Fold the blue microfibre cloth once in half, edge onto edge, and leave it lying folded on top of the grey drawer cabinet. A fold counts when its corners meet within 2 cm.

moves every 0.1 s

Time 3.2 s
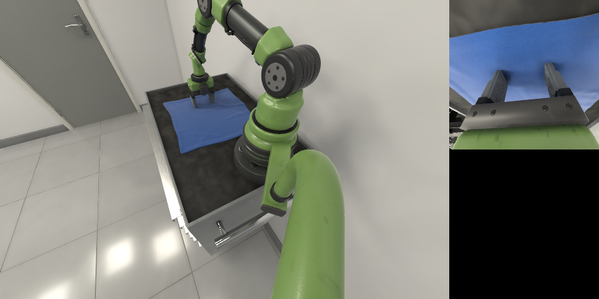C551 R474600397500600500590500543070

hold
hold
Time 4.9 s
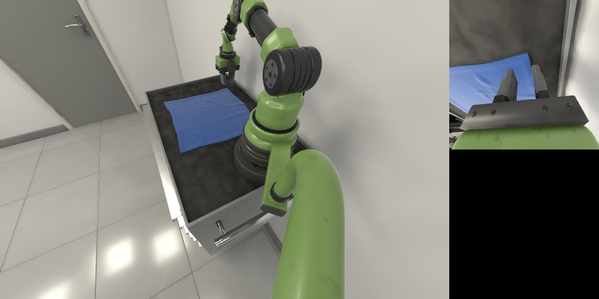C551 R502590425498600502591501541030

hold
R502501502501500500500
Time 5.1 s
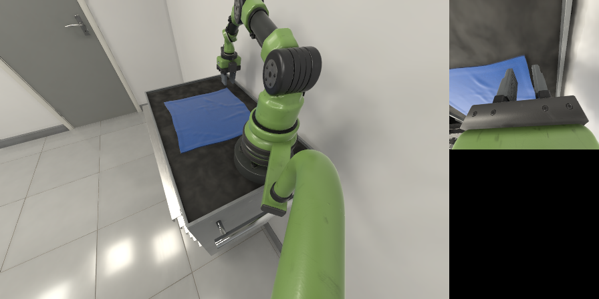C551 R502591426498600503591501541030

hold
hold
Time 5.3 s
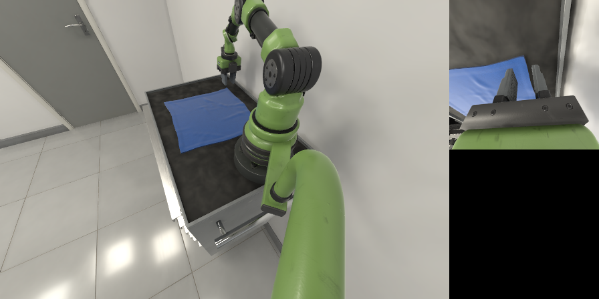C551 R503591426498600503591500541030

hold
R496510503501501501500
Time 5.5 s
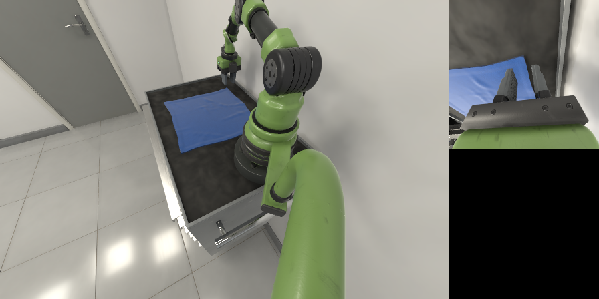C551 R503591427498600504591500541030

R493519505502501501500
R493524504502501501500
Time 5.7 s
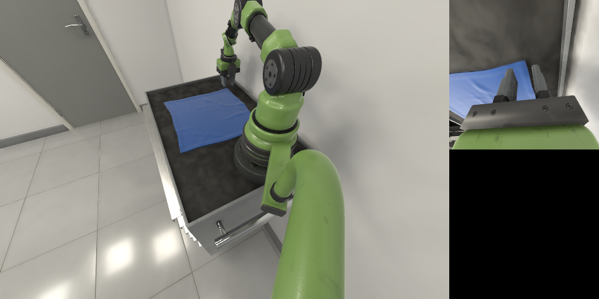C551 R501594427497600505591500540030

R496522502
R498517501
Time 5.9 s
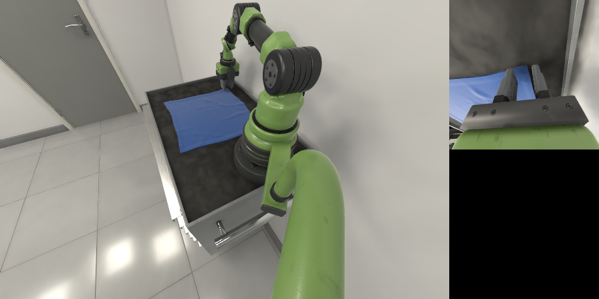C551 R501598428497600505592500540030

R499513501
R500509500
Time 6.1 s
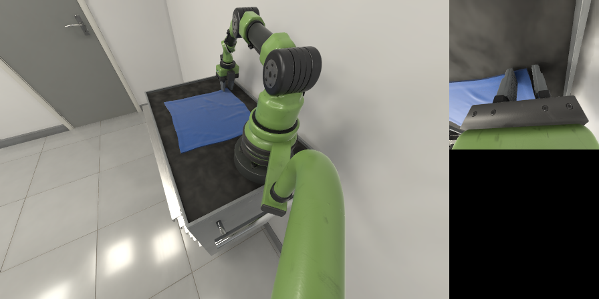C551 R501600428497600506592500540030

R500505500
R498503499
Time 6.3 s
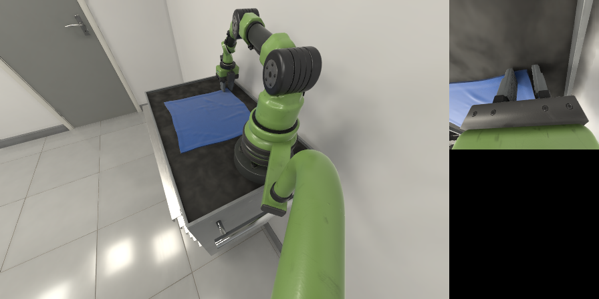C551 R501600428497600506592501540030

R496502498500500500489
R495502497
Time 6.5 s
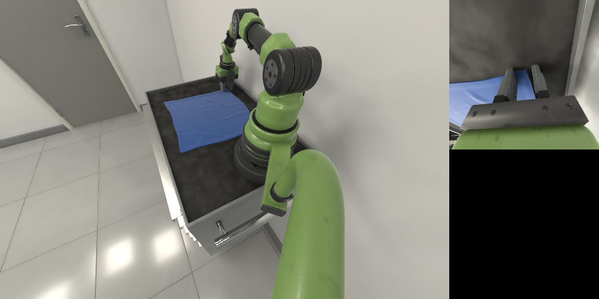C551 R500600428497600506592501540020

R494502497500500500479
R495502497
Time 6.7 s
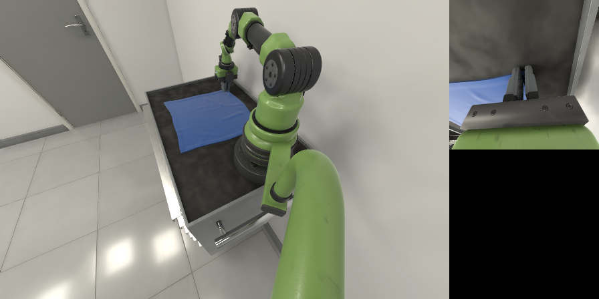C551 R499600427497600506592501540008

R495502498500500499495
R496502498
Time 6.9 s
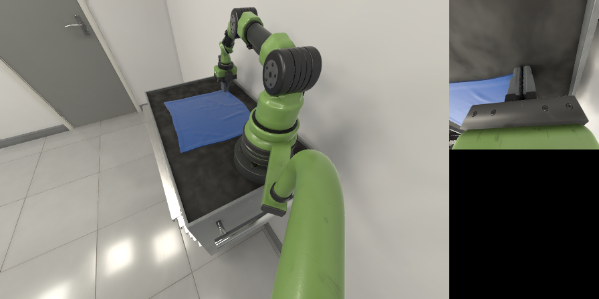C551 R498600427497600506592500540004

R497502498
hold
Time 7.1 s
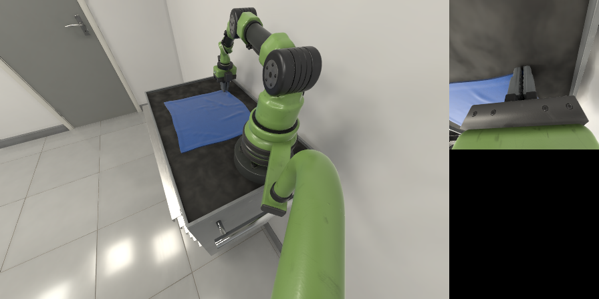C551 R498600427498600506592500540004

hold
hold
R495492497
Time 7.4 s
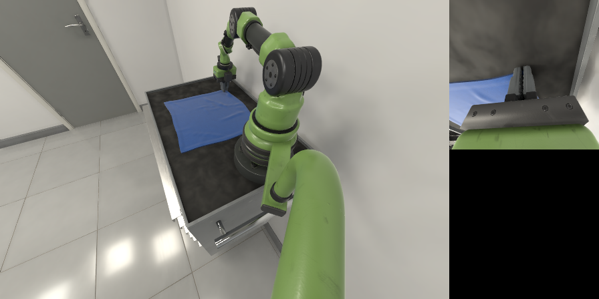C551 R498600427498600506592500540004

R489481495499500500500
R478466490
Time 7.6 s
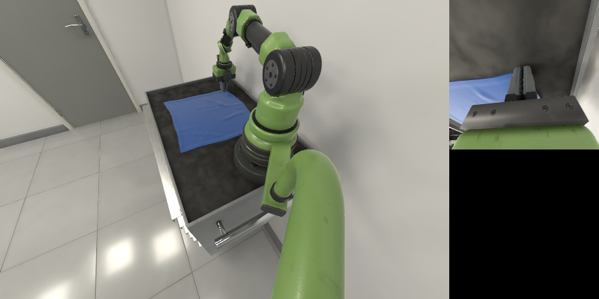C551 R496598426497600506592500540004

R469456485498500499500
R459452481
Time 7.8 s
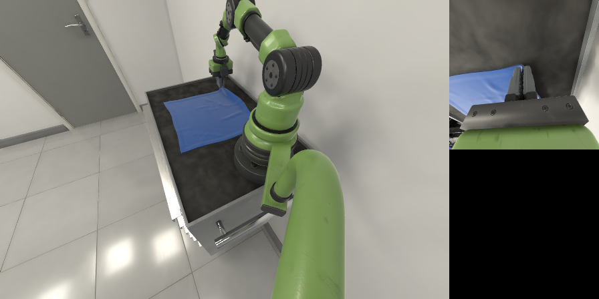C551 R492591424498600505592500540004

R453454478
R449458475
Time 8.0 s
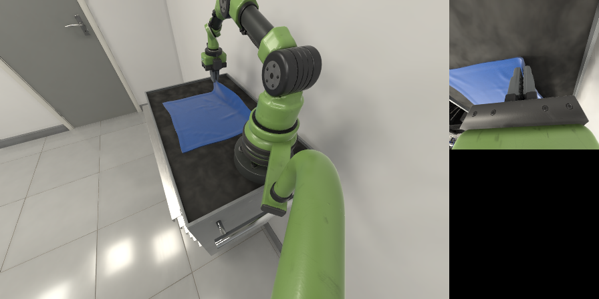C551 R485583421498600504592500540004

R446463473500500501500
R442469472501500502500
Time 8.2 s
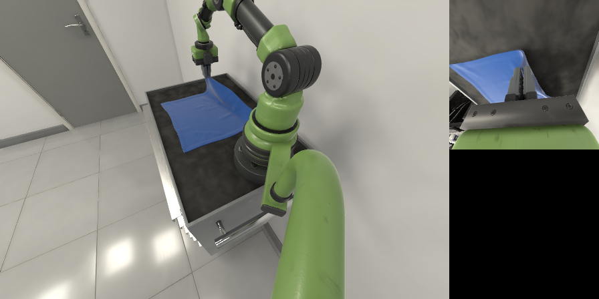C551 R476577416498600504592500540004

R440475472503500502500
R438484471505500503500
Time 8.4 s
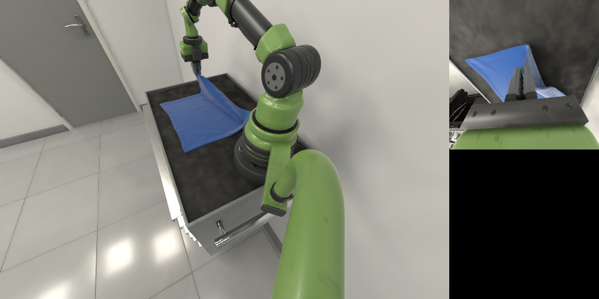C551 R466573412497600505592500540004

R437492470507500504500
R437504470509500505500
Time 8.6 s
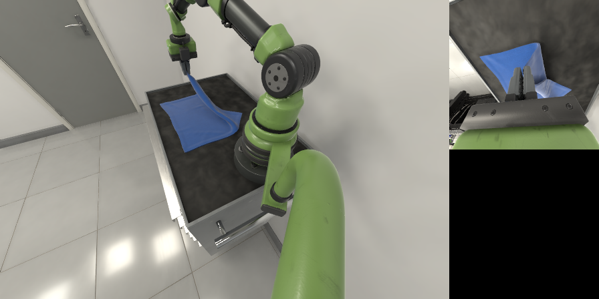C551 R456571407496599509592500540004

R440516472511500506500
R448526476511500506500
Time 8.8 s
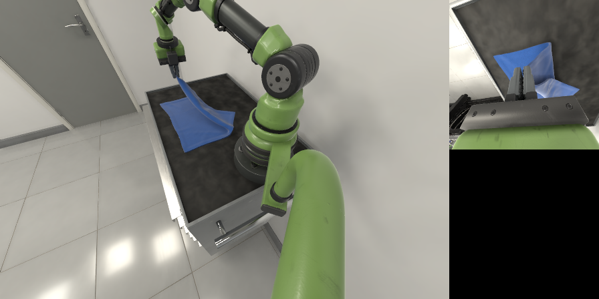C551 R446572402493599515592500540004

R458531481509500506500
R470530487507500504500
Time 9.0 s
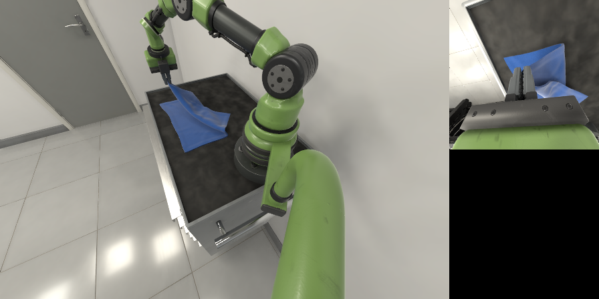C551 R438577399490597521592501539004

R480526492505500503500
R488520495
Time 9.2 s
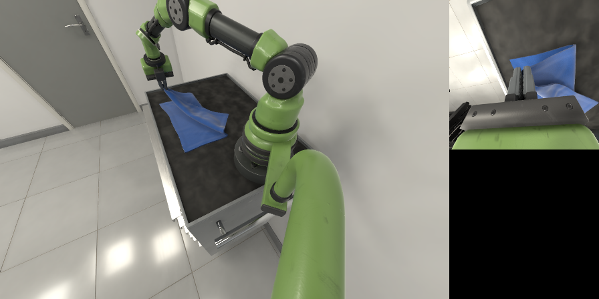C551 R434582397489597524592501539004

R494513497502499501500
R497507499
